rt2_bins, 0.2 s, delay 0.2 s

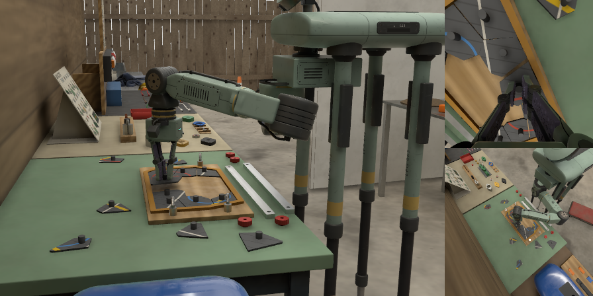R 580 119 55, 0 0 -100, 89 -46 0, 12. Base. Camera 691 1445 428, -19 -96 -22, -98 20 0

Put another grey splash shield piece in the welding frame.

0 129 128 123 128 128 128 254 128 128 128
